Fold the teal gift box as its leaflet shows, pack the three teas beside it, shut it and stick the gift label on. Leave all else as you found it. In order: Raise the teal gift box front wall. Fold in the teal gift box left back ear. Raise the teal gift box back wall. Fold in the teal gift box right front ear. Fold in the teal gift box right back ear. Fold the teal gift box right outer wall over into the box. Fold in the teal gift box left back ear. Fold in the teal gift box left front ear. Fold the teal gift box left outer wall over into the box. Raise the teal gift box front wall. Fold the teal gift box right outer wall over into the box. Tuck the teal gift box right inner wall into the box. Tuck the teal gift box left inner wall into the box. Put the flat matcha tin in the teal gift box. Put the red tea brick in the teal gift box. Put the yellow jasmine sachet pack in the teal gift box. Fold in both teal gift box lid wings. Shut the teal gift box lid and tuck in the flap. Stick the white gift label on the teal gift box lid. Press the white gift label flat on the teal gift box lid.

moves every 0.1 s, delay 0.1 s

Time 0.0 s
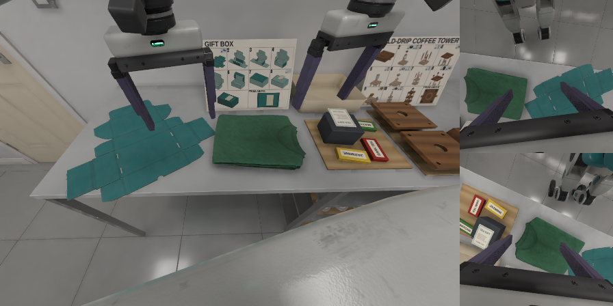C552 R560557336500600500404500471128e613490284 L476559319500600500404500471128e416509276 E483552

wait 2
R498501499500501501500
R495501497499502504500
R491502496498504506500
R488502495498506508500e504501496
R484502493497508510500e505501494
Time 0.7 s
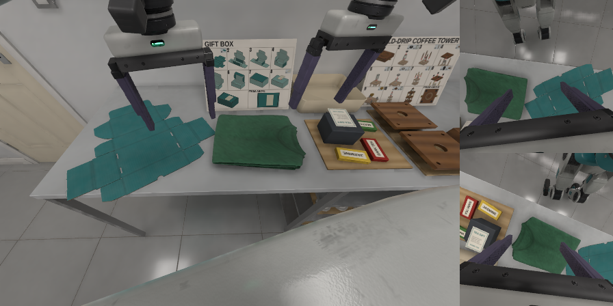C552 R557557335493600499403493476128e614491284 L476559319500600500404500471128e416509276 E483552

R480501491496510513500e507504494
R477500491495511515500e509506494
R474498490493513517500e510508494
R470494490492515519500e510509493
R467490491490517521500e511511493
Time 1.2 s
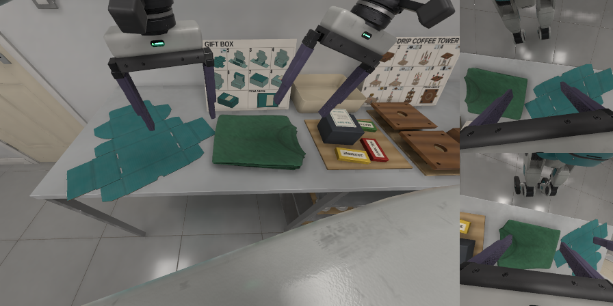C552 R544557330465594493406465499128e618493280 L476559319500600500404500471128e416509276 E483552

R465485492488519523500e512512492
R465480495485521525500e513513491
R466474498482523526500e513515491
R468468502480524527500e513517491
R471464506476525529500e513519491
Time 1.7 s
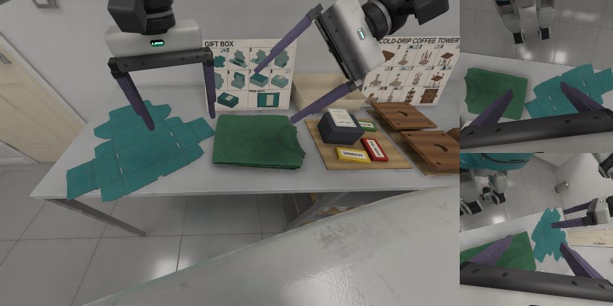C553 R525545328425566494440435547128e624499276 L476559319500600500404500471128e416509276 E483552

R477461512472525530500e513521492
R483460518469525530500e512523494
R490461523465525531500e511524494
R498465528461524531500e510527495
R505473533457523531500e509529496
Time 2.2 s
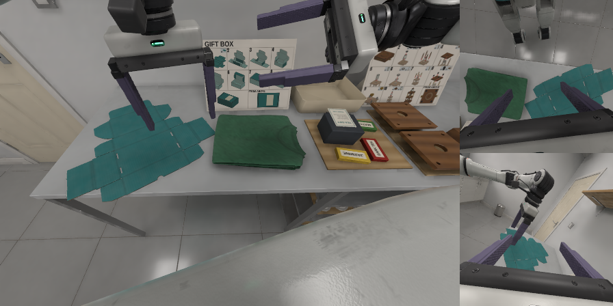C552 R516524338402516514508466594128e631510272 L476559319500600500404500471128e416509276 E483552

R510484535454521531500e507528497
R512497535450519531500e506529498
R512512533447517530500e504533501
R508527527444514529500
R502538519440512529500
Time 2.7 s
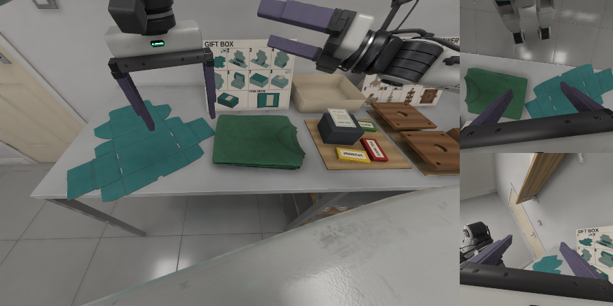C553 R522523357413492550532567567128e634526271 L476559319500600500404500471128e416509276 E483552

R499543512438510528500
R499534507442509526500
R502518506451509523500e498509506
R507504506459510521500e499499504
R511496508463512521500e501495502
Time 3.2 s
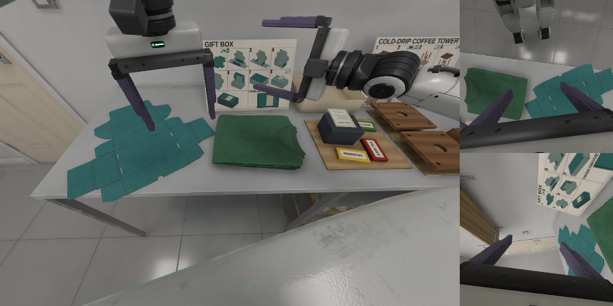C553 R522540362423514563490594467128e633537274 L476559319500600500404500471128e416508276 E483552

R512494506465513521500e499495502
R512493504466513520500e500497503
R511495501467513520500e501497502
R510495499468514521500e500497502
R509499498467514520500e500497504
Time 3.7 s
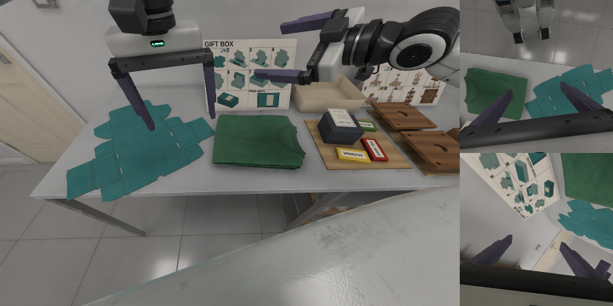C553 R528537363431529567447543427128e633535275 L476559319500600500404500471128e416509276 E483552

R503508497469511516500e496502511
R492521499474505507500e491507521
R479535500481496496500e482513533
R468543497488488488500e474512540
R463546493493484483500e470508541
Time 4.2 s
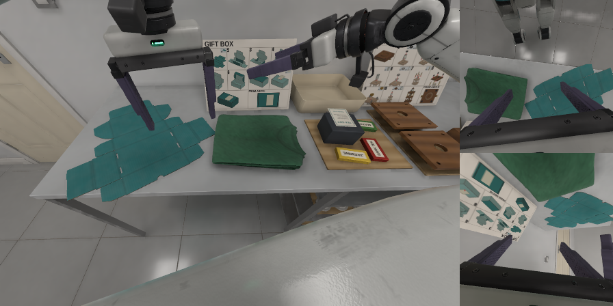C553 R524548362433551553437499422128e628537284 L476559319500600500404500471128e416509276 E483552

R464542489495482482500e469502538
R468538486496482481500e468496535
R472535484498482480500e468493531
R477531484499482480500e469490527
R483527485500482481500e468486524
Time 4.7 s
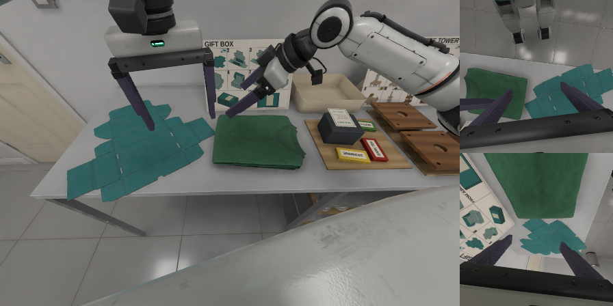C553 R506570354442577526469509405128e611538304 L476559319500600500404500471128e416509276 E483552

R488523487500483481500e469485521
R493519488501485481500e470483517 Le500500500
R497515490501486482500e472482514
R500511493501487483500e475484511
R503509496502489484500e476485509
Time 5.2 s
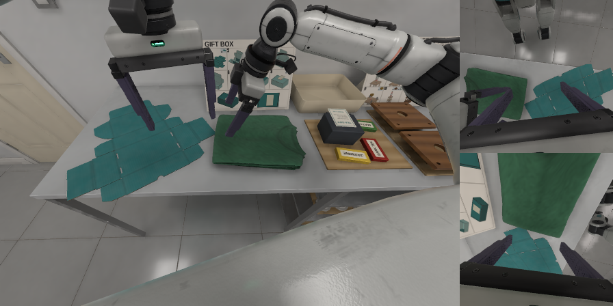C552 R502581348468594513504515401128e594529314 L476559319500600500404500471128e416509276 E483552

R504507497502491486500e480484506
R505504498501492488500e483484504
R505502499501493489500e485487503
R505501500502494491500e486491503
R504501500501496493500e489493502
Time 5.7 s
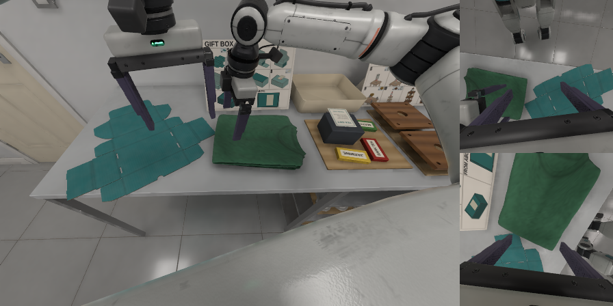C553 R504583347489599512524515404128e583521318 L476559319500600500404500471128e416508276 E483552

R503500501501498495500e492493501
R502500500501498497500
R501500500500499499500
R500500500
hold
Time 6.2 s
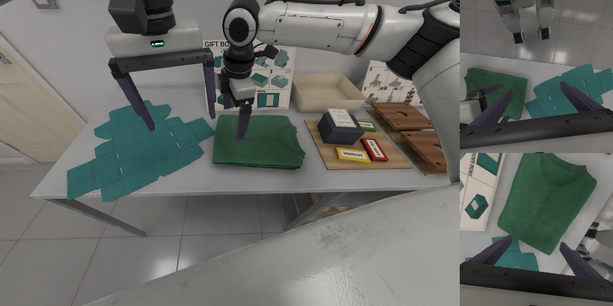C552 R506583347495599513529514405128e580519318 L476559319500600500404500471128e416509276 E483552

hold
hold
B505500507
B516500521
B530501539
R498502502 B541502552
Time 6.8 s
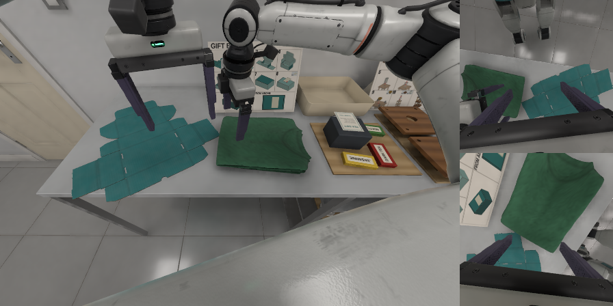C552 R505583348495599513528514405128e581519316 L476559319499600501404500471128e417509276 E483552

R497501501 L497501501 B546503559
B545502559
B540502552
B530501539
B516501522
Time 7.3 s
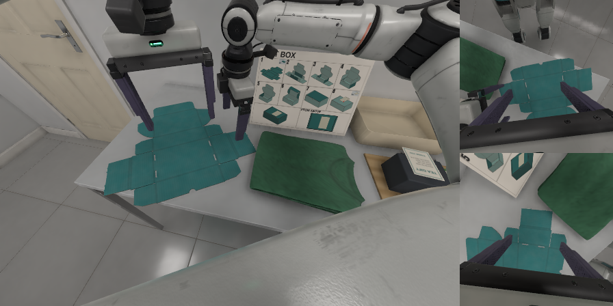C553 R505583347496599513529513405128e582519315 L475559319500600500404500471128e417509275 E483552

R502499499 L502499499
R503498498
hold
hold
R499501501
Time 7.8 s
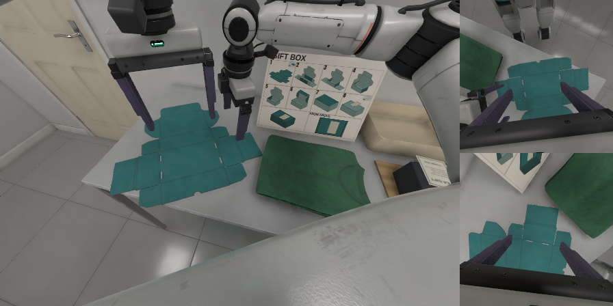C552 R506583347495599513528514405128e580519318 L476559319500600500404500471128e416509276 E483552

hold
hold
R500500500 E508501
E529504
E553507
E566508
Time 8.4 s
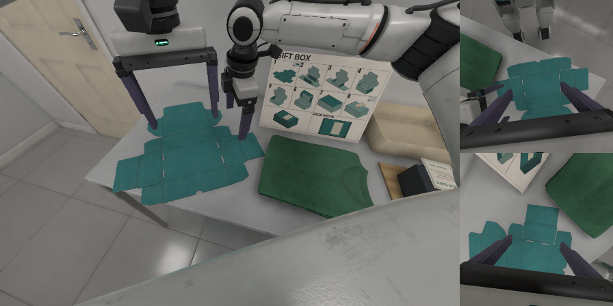C553 R510583347496599513525514404128e583519315 L479559320500600500403500474128e418509279 E485553

E556506
hold
hold
hold
hold
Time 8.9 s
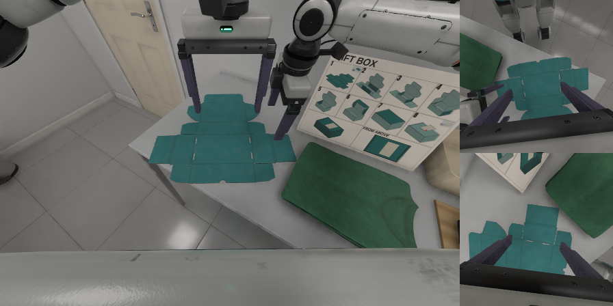C554 R539583342499599514500514401128e602518293 L502558323500600500400500499128e433508299 E500554

hold
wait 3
L499501502500502500500
L497502504500504500500
L494503507501507499500
L491505511501511499500
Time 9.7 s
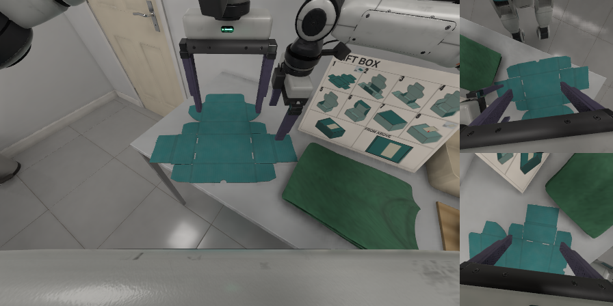C554 R540583342499599514500514401128e602518292 L502559324500600500400500503128e433508300 E500554

L489507513501513499500e490503499
L486508515502515499500e486502498
L483508517502518499500e486504499
L481510519502521500500e486507499
L479511520503522500500e484508498
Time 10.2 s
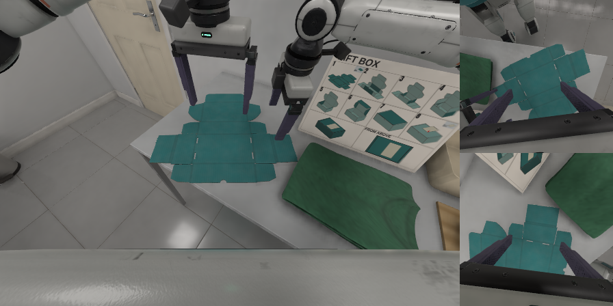C554 R540583342499599514500514401128e602518292 L495562332502600503405502530128e426511299 E500554

L477513520504523500500e482508497
L474513520504524501500e482508497
L472514520504525502500e482508496
L472515519503526502500e482507495
L471515518503526503500
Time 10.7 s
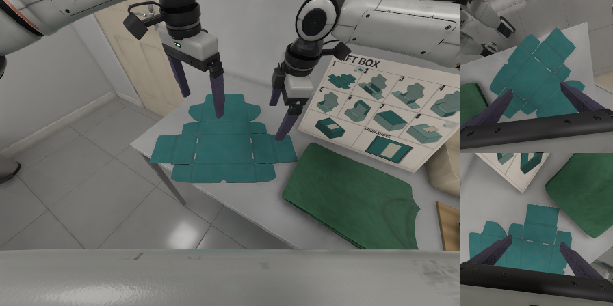C554 R540583342499599514500514401128e602518292 L481569342504600508427498569128e417515298 E500554

L471514517504525503500
L470514515504524503500
L471514513503522503500
L474513511502520504500e487504494
L476512509502519504500e488503494
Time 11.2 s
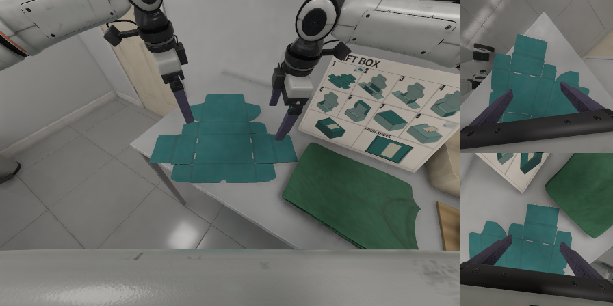C554 R540583342499599514500514401128e602518292 L464578351503599512467490594128e407521295 E500554

L479509508502516504500e490504495
L482509505501513503500e491503495
L486507504501511502500
L489504503501507502500
L494502502501504501500
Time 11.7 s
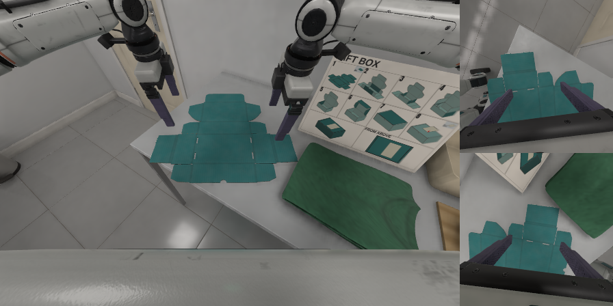C554 R540583342499599514500514401128e602518292 L453583355501599514496486599128e402522292 E500554

hold
hold
hold
hold
R500515499500500500460 L501516499500500501460
R501531498500500500460 L501531499500500501460
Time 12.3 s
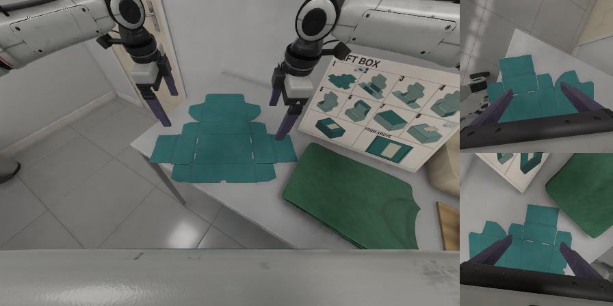C554 R539583342499599514500514401128e602518292 L451584356501599515500485599128e401523292 E500554

R501537498500500500460 L501537499499500500460
R500535497 L501535498500499500460
R500533497500500500460 L501534497500499500460
R501533497500499500460e500513501 L501534497500500500460
R500535498500499500460e498512502 L502535498500500500460
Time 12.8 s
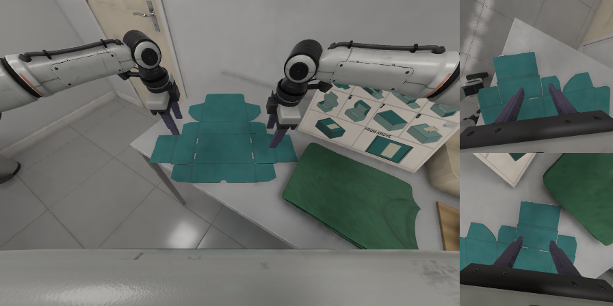C554 R540603341499599514500514401060e603527293 L452604355500599514499486599055e401531292 E500554

R499534498500500500460 L503534498500500500460
R500527499500500500469 L502528498500500500474
R501519500 L501520499
R500515500 L500515500
R499513500 L500514500
